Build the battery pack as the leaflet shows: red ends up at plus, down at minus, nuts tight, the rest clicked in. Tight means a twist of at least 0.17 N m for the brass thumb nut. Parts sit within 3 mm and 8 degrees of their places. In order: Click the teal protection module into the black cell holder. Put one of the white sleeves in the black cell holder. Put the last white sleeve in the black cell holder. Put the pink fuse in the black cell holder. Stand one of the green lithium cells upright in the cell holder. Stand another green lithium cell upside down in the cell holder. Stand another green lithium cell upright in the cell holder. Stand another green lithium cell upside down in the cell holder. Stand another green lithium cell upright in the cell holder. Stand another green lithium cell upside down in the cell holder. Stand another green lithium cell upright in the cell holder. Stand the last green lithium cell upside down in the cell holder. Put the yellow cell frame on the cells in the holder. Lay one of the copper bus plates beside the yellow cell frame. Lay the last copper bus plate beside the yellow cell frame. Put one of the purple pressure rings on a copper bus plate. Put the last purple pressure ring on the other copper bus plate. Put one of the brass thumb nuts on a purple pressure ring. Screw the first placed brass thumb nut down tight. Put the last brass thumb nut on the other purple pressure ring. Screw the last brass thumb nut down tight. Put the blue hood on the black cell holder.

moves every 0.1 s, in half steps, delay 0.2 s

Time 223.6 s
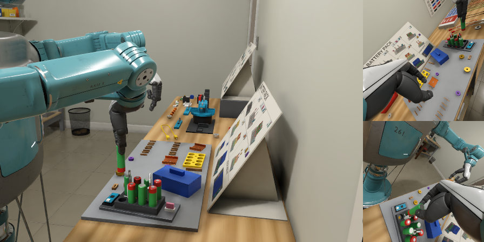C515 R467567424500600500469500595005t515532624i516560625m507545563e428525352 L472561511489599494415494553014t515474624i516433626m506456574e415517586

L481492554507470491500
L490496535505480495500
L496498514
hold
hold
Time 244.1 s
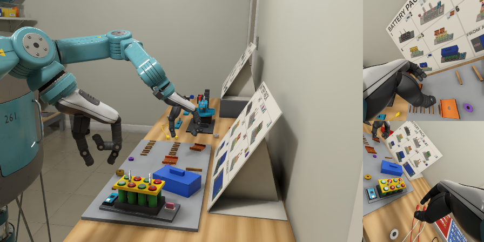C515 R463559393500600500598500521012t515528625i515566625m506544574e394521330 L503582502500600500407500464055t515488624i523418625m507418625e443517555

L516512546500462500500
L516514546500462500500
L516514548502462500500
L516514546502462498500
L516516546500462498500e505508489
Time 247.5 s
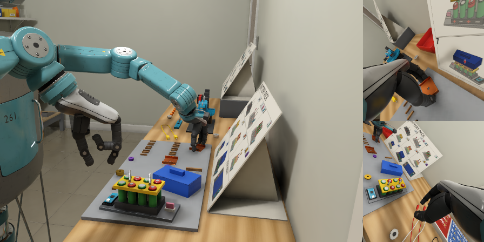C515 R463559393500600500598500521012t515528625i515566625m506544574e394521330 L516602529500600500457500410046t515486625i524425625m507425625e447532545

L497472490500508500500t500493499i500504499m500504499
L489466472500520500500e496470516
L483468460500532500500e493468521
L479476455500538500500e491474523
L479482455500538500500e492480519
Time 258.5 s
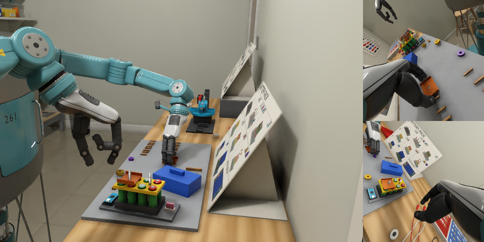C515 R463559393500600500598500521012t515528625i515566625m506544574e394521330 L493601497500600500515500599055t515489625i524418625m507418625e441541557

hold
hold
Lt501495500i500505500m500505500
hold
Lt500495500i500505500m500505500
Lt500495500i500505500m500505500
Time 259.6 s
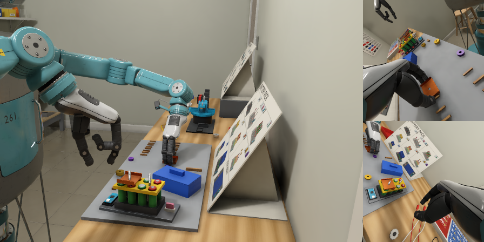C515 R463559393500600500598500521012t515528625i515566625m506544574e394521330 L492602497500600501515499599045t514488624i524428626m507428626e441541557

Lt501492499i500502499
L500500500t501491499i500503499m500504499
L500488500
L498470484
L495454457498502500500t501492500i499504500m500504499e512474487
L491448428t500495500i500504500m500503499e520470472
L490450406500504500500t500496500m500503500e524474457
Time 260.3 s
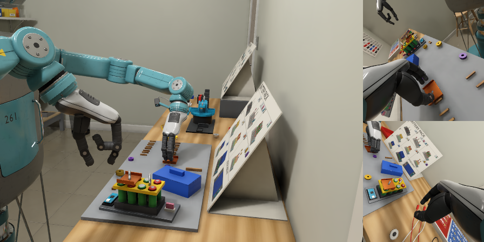C515 R463559393500600500598500521012t515528625i515566625m506544574e394521330 L492598495500600500515500599034t516480624i524431625m507431625e441540557

L487456396500504500500t499498501m500503501e527478443
L490470420500504500500t499497501i500503501m500503501
L494486465t500497500m500504500
Lt500495500i500504500m500505500
Lt500495500i500507500m500505500
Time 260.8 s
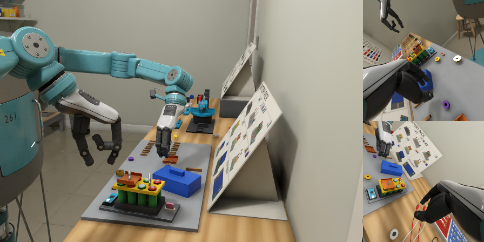C515 R463559392500600500598500521012t515528625i515566625m506544574e394521330 L490587474500600500519500598024t515475625i524435626m507436625e447534547

L500500500t500495500m500505500
Lt500495500i500506500m500505500
Lt500495500i500507499m500505500
Lt500495500i500507500m500505500
Lt500495500m500505500
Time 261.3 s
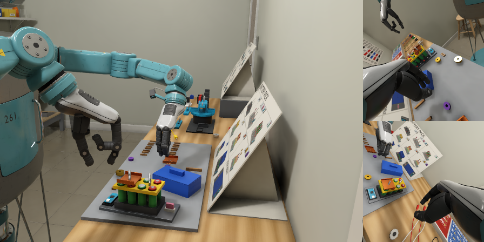C515 R463559393500600500598500521012t515528625i515566625m506544574e394521330 L489587474500600500519500598009t515468624i524444626m507444625e447534546

Lt500495500
Lt500495500
Lt500495500
Lt500498499i500501499m500501499
Lt500495498i499503499m499503499
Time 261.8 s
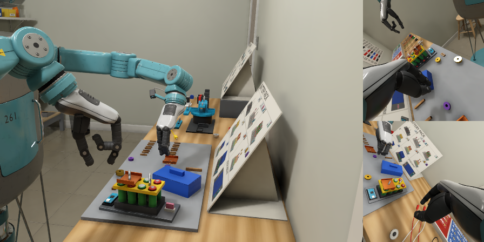C515 R463559393500600500598500521012t515528625i515566625m506544574e394521330 L489587474500600500519500598000t516461625i524449626m507449625e447534546

Lt500494498
Lt500496499i499502499m500502499
L500496500t500500499i500499500m500498500
L500488500t500512501i502488502m501486501
L501480504t500525501i502473501m501478501
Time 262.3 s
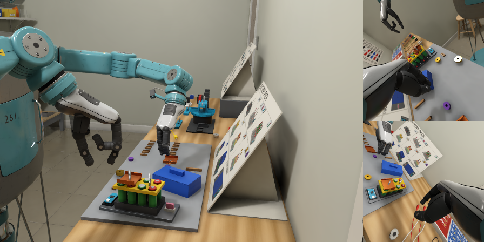C515 R463559393500600500598500521012t515528625i515566625m506544574e394521330 L489587474500600500519500598000t515459624i524450625m506450625e447534546

L503478510t500527501i501476500m500477500
L507484523i499480498m499480499
L509498537500498500500
L512508548t500503499i499495499m500494500
L512516550500498500500
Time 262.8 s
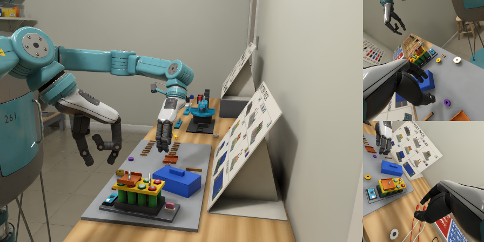C515 R463559393500600500598500521012t515528625i515566625m506544574e394521330 L490583477500600500518500598050t515486625i525421626m506422625e446532548

L512520550500496500500
L512522550
L512522548e492502517
L512522546502498500500
L511522544
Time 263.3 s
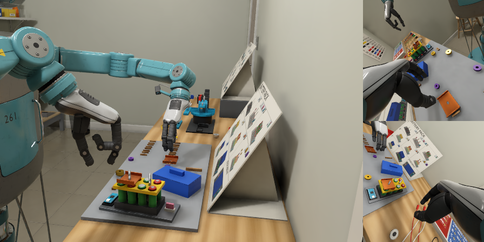C515 R463559393500600500598500521012t515528625i515566625m506544574e394521330 L494587490500600500516500599055t515488624i524419625m507418625e444535554

L509520541500498500500
L508516529
L504506513
L500502502
hold
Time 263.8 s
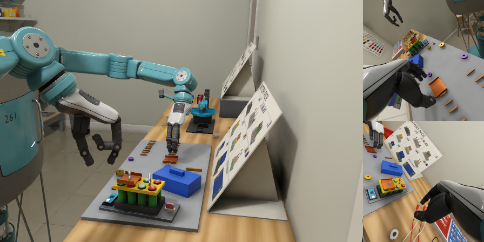C515 R463559393500600500598500521012t515528625i515566625m506544574e394521330 L496592500500600500515500599055t515488624i524419625m507418625e442536557

hold
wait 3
L490520497500498500500
L481540494
L481546494500498500500
L491534495
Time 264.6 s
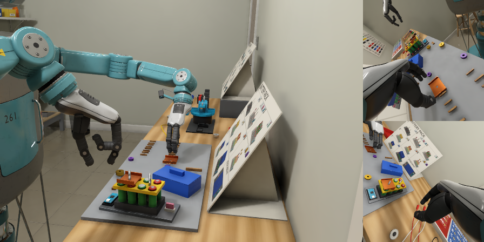C515 R463559393500600500598500521012t515528625i515566625m506544574e394521330 L495593500500600500514500599055t515488624i524419625m507418625e441537558

L496526498
L500518500
L500510500
hold
L500502500t500498500i500503500m500503500
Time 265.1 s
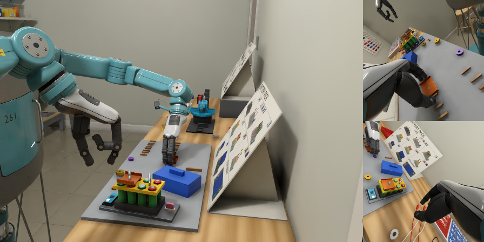C515 R463559393500600500598500521012t515528625i515566625m506544574e394521330 L493602499500600500513500599055t515488624i524419625m507418625e440542558

Li500505500m500505500
Li500505500
Lt500499500i500505500m500505500
Li500505500m500505500
Li500505500m500505500
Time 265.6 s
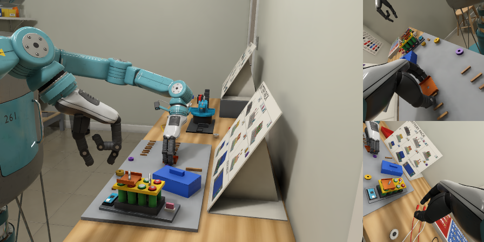C515 R463559393500600500598500521012t515528625i515566625m506544574e394521330 L493602499500600500513500599051t515488624i524423625m507422625e440542558

Li500499500m500505500
Lm500505500
Lt500496500i499502500m500501500
Lt500492500i499505500m500503499
L500500502
L500490500t500492500m500504499
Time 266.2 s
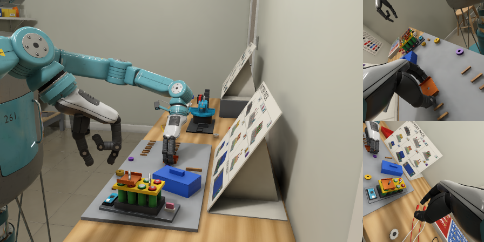C515 R463559393500600500598500521012t515528625i515566625m506544574e394521330 L493602499500600500513500599047t515488624i524426625m507425626e440542558

L501476496i500504499
L498460469t501493499i500505499m500505499e509476493
L493450441500502500500t501494499i500505499m500505499e517472478
L489448412500506500500i500504500e525474461
L489452398500506500500t500497500i500503500m500503500e527478449
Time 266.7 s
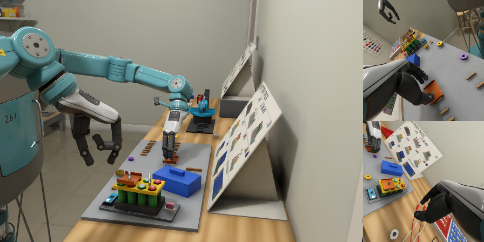C515 R463559393500600500598500521012t515528625i515566625m506544574e394521330 L492596495500600500513500599034t515480624i523430625m507430625e441539558

L490468420t499498501i500502501m500503501e522484456
L497486463t499498501i500503501m500503501
L499498494t500497500i500504500m500504500
Lt500495500i500506500m500505500
Lt500495500i500506500m500505500
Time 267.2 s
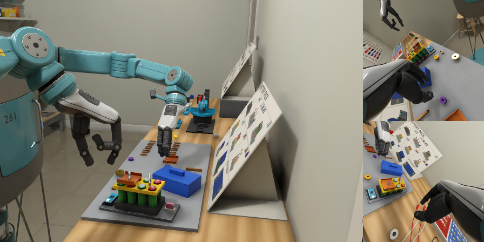C515 R463559393500600500598500521012t515528625i515566625m506544574e394521330 L490588478500600501516499599026t515476624i524435626m507435625e446534549

Lt500496500i500505500m500505500
L500500500t500496500i500506500m500505500
Lt500496500i500506500m500505500
Lt500496500i500506500m500505500
Lt500495500i500505499m500505500
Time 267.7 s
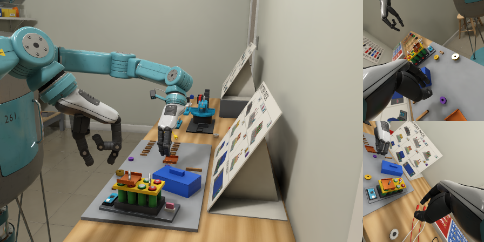C515 R463559393500600500598500521012t515528625i515566625m506544574e394521330 L490588478500600500516500599013t515470624i524442626m507442625e446534549

Lt500495500m500505500
Lt500495500i500502500
Lt500495500
Lt500495500
Lt500495500
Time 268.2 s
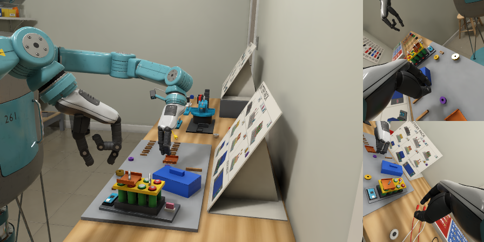C515 R463559393500600500598500521012t515528625i515566625m506544574e394521330 L490588478500600500516500599000t516462624i524449626m507449625e446534549

Lt500496499i499502499m500502499
Lt500495498i499503499m499503499
Lt500498499i500502499m499502499
Lt500497499i500502499
L500498500
L497482506500496500500t500499499i500499500m500499500
L495462511500490500500t500503500i501494501m501494500
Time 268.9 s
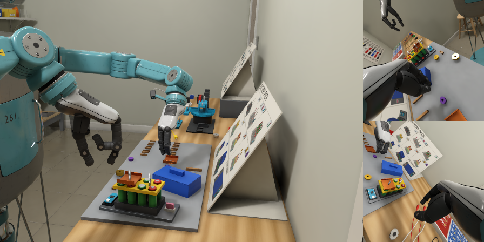C515 R463559393500600500598500521012t515528625i515566625m506544574e394521330 L490588478500600500516500599000t515459624i524450625m506450625e446534549

L489456525500478500500t500507500i500492500m501490500
L481462536500468500500t500507500i500491500m500491500
L478470544500462500500t500505500i499495499
L478472544500462500500i500497500
L478474544500462500500i500499500e463472556
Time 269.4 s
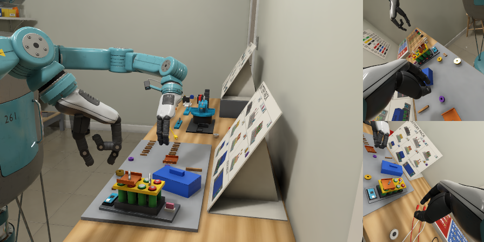C515 R463559393500600500598500521012t515528625i515566625m506544574e394521330 L488580482500600501502499600007t515464624i524442625m507441625e442530557

L478476544500462500500e461472552
L478478544500462502500e457476551
L480478544500462502500
L480478544500462500500
L478478544500460500500
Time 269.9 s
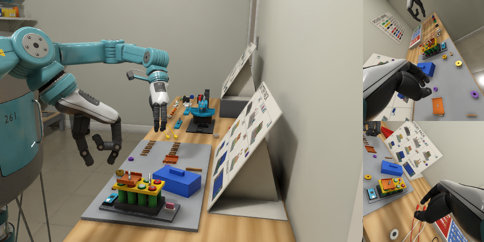C515 R463559393500600500598500521012t515528625i515566625m506544574e394521330 L482573494500600501467499595012t515467624i524440625m506439625e432523572

L478478544500460500500
L478480544500462500500
L478480544500462500500
L481480542500462502500
L481480542500462502500
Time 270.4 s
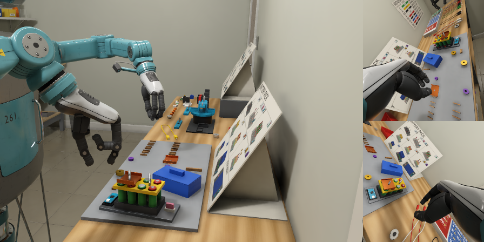C515 R463559393500600500598500521012t515528625i515566625m506544574e394521330 L477568505501600501437500577012t515467624i524440625m506439625e420520583

L478482544500462500500
L478480544500462500500
L478480544500462500500
L480482544500460500500
L481484542500462500500
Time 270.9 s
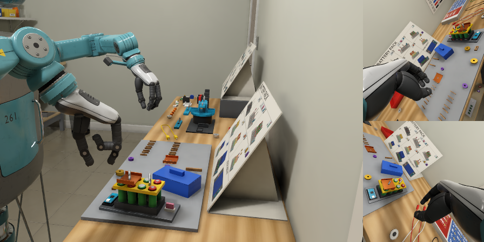C515 R463559393500600500598500521012t515528625i515566625m506544574e394521330 L471563517500600500414500551012t515467624i524440625m506439625e409520589

L487488527500476500500
hold
hold
L500502500502500502500
L500500500
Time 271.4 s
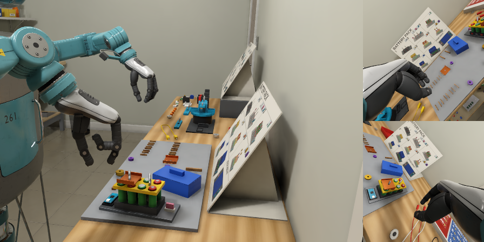C515 R463559393500600500598500521012t515528625i515566625m506544574e394521330 L467559525501600499404501528012t515467624i524440625m506439625e403520592

hold
hold
B500500496
B500502483
B501503467
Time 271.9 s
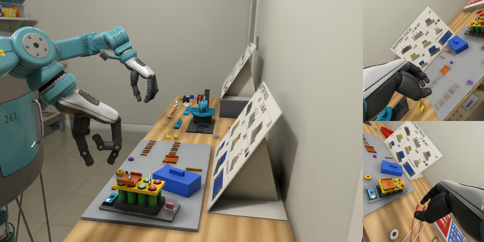C515 R463559393500600500598500521012t515528625i515566625m506544574e394521330 L467559525500600500404500528012t515467624i524440625m506439625e403520592

B501504460
B501503466
B500502483
hold
hold
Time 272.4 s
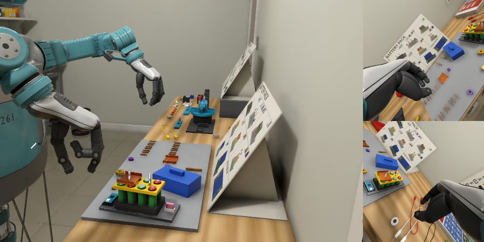C515 R456559383500600500599500510012t515528625i515566625m506544574e380521328 L474559514500600500408500538012t515467624i524440625m506439625e417520588

hold
hold
hold
hold
L508512496500514500500t500506500i500495500m500495500
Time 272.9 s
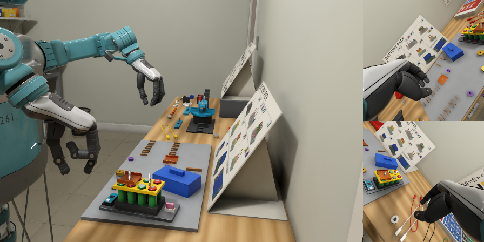C515 R455559382500600500599500510012t515528625i515566625m506544574e380521328 L474559513500600500408500539012t515467624i524440625m506439625e418520587

L516524490500528500500t500511500i500489500m500489500
L522532488500536500500t500516500i500484500m500485500
L522532488500536500500t500517500i500483500m500484500
L520532488500536500500
L520532486498536500500
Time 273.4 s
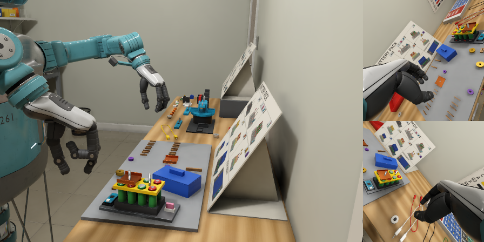C515 R455559383500600500600500510012t515528625i515566625m506544574e380521328 L478564511500600501417500556038t515479624i524426625m506427625e419521587

L522532486498536500500t500502500
L522532488500536500500
L520530488500538498500
L520530488500538498500
L520532488500536500500
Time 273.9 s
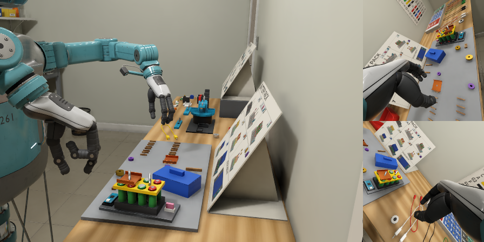C515 R455559383500600500600500510012t515528625i515566625m506544574e380521328 L483572508500600500440499580055t515488624i524418625m506419625e424524584

L522532486500536500500e530506476
L522532486500536500500
L520530488500536500500
L520532490500536500500
L522532490500536500500
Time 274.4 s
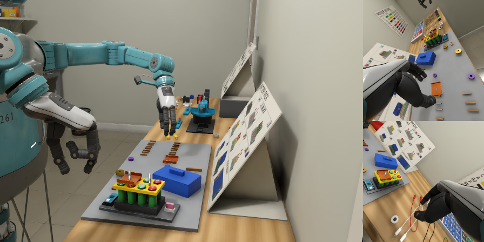C515 R455559382500600500600500510012t515528625i515566625m506544574e379520328 L488581505500600500469500595055t515488624i524418625m506419625e432526578

L522532488500536498500
L522530486500538498500
L520530486500538500500
L518530488500534500500
L512520492500520500500
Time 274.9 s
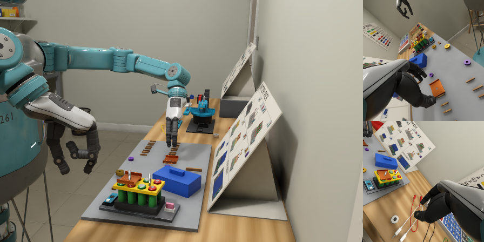C515 R455559383500600500600500510012t515528625i515566625m506544574e379521328 L494588502500600500498500600055t515488624i524418625m506419625e441532569

hold
hold
hold
hold
hold
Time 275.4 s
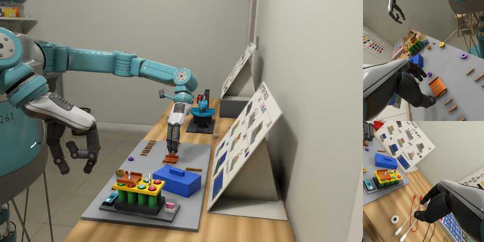C515 R455559383500600500599500510012t515528625i515566625m506544574e379521328 L496592500500600500514500599055t515488624i524418625m506419625e445535562

hold
L490520496
L480540494500500498500e494508510
L482546494
L492534498
L496526498
L498518500
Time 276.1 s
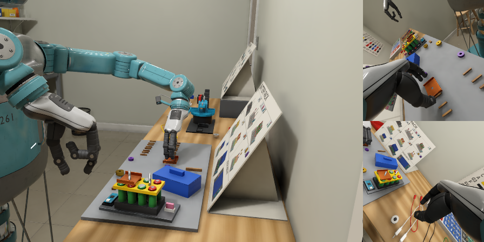C515 R455559383500600500600500510012t515528625i515566625m506544574e380521328 L493598499501600500514500599055t515488624i524418625m506419625e444536564

L500510500
hold
hold
Lt500496500i500503500m500502500
Lt500494500i500505500m500505500
Li500505500
